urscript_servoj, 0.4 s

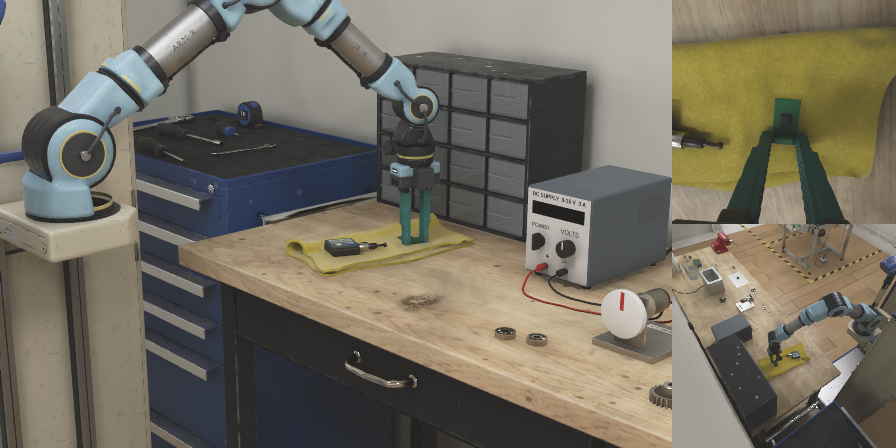R joints 7 48 -15 87 15 46 79, 741 -304 920, 0 -1 -100, 96 -27 1, 25. Torso joints 723. Camera -634 -1681 1501, 63 73 -28, 76 -65 -1
servoj([0.1250, 0.8420, -0.2543, 1.5214, 0.2582, 0.8045, 1.3726])
rq_move(175)
set_torso([0.723])

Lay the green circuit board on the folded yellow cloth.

servoj([0.1264, 0.8435, -0.2538, 1.5210, 0.2587, 0.8036, 1.3716])
rq_move(137)
